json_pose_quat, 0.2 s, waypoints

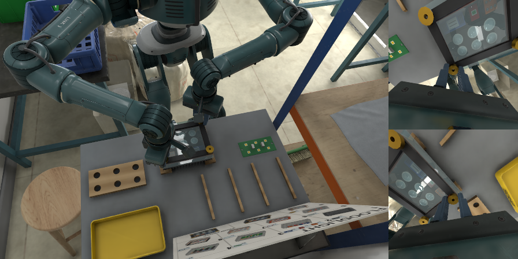R 473 -261 78, 0 1 -100, 76 -65 -1, 23. L 399 -99 79, 1 -1 -100, -76 -65 0, 22. Base. Camera 759 -321 738, -44 24 -86, 44 90 3
{"right": {"position": [0.473, -0.261, 0.078], "rotation": [0.004, -0.908, -0.419, 0.000], "gripper": 0.023}, "left": {"position": [0.399, -0.099, 0.079], "rotation": [0.002, 0.908, -0.420, 0.004], "gripper": 0.022}, "base": [0.000, 0.000, 0.000]}

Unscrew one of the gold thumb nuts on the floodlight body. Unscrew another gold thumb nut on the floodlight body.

{"right": {"position": [0.473, -0.262, 0.077], "rotation": [0.002, -0.608, -0.794, -0.005], "gripper": 0.000}, "left": {"position": [0.399, -0.099, 0.078], "rotation": [0.004, 1.000, 0.006, -0.003], "gripper": 0.000}}
